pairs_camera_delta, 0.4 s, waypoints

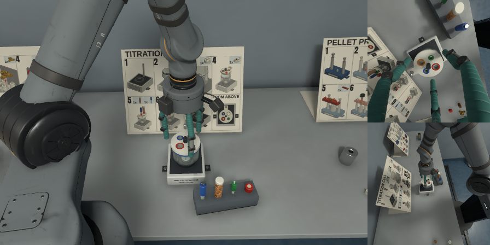R 5 48 765, 3 73 69, 26 66 -71, 98. Base. Camera 702, -3 -73 -69

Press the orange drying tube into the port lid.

position x=-1 y=-20 z=-17 rotation rx=-0.1 ry=-0.1 rz=+0.0 | base forward=+0 left=+0 turn_left=+0.0
